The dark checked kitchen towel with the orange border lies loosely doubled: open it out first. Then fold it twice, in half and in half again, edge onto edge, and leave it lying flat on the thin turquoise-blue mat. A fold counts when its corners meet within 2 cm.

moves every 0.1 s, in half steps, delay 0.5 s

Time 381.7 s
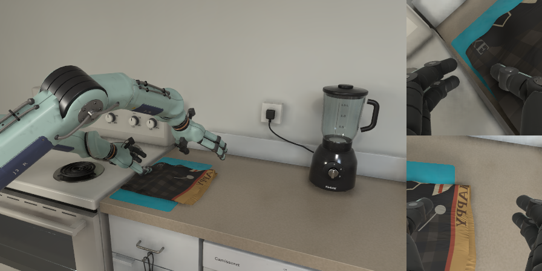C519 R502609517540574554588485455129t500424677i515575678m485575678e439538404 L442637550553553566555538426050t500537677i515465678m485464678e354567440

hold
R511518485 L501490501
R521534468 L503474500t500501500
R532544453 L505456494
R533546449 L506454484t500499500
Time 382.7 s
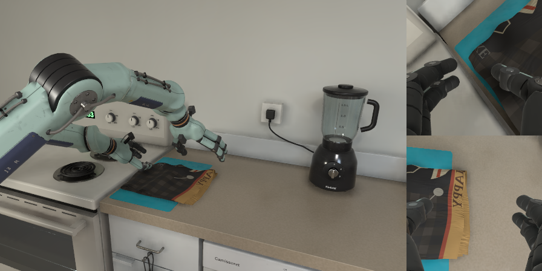C519 R502608504537578550589487456129t500424677i515575678m485575678e440531394 L442630548553553566555539426051t500538677i515465678m485464678e355565438

R534552445 L552506407501504496500
R530552452 L551508408500504494500
R522550464 L551510408500504494500
R514544475 L551508408501504496500
R509538487 L548508414501502496500
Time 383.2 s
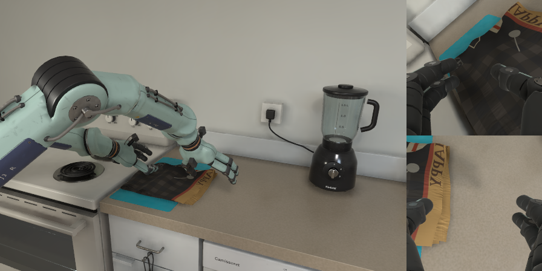C519 R511621489537578550589487456129t500424677i515575678m485575678e445532386 L452627528556551565554537425050t500537677i515465678m485464678e358559425

R504532496e507506495 L534522439501502496500
R503526500e504504498 L521534468
R499522504 L507536493
R499520504 L506530497
R497512503 L503516503
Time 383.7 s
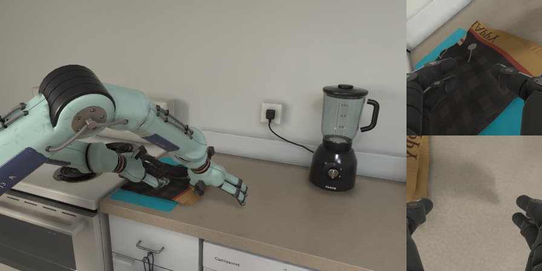C519 R517634478536578550589487456129t500424677i515575678m485575678e450535380 L467628501561548564553535423050t500537677i515465678m485464678e364563402

R495506506 L503514503
R492506506t500499500 L502512504
R492506506 L502512504
R492506506 L503510503
R493506505 L501508501
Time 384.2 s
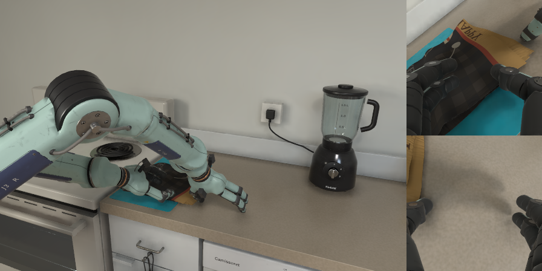C519 R517638478536578550589487456128t500424677i515575678m485575678e451537381 L469635497562546564553535423050t500537677i515465678m485464678e365566401

Rt500498500 L504508501
L506506503
L510504501
L511504499
L513504498
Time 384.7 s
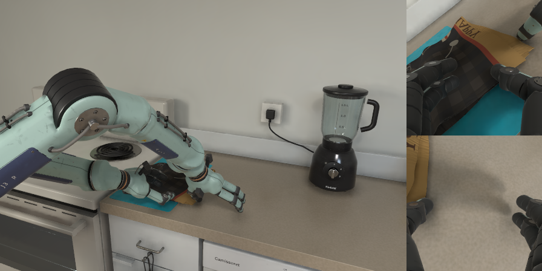C519 R515638479536578550589487456128t500424677i515575678m485575678e450536382 L469636497562546564553535423050t500537677i515465678m485464678e365566403

L513504498
L511502499
Rt500498499 L510502501
L508504500
hold
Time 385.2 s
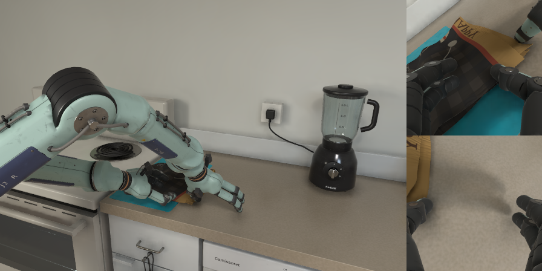C519 R514638479536578551589488456129t500424677i515575678m485575678e449536382 L471637496562547563553535423050t500537677i515465678m485464678e367572399

hold
hold
hold
Rt500499500
R500504503 L503504503
